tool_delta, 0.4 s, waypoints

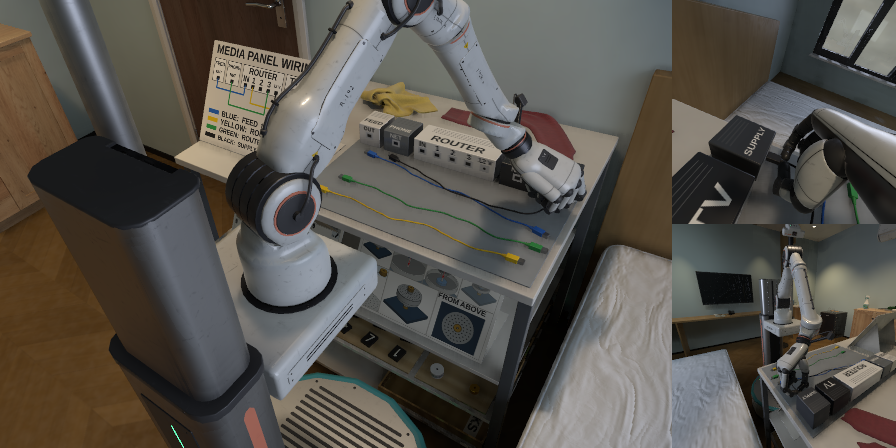R 448 770 944, 18 95 24, 81 0 -59, 0, tips 24 55 153, 28 77 156, 9 64 91, -14 61 80, -32 59 73. Base. Camera 797, -5 65 76, 100 8 0

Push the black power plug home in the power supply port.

R502500499500500500511t500489502i497514501m500496513r500497512l501497510 B500500500
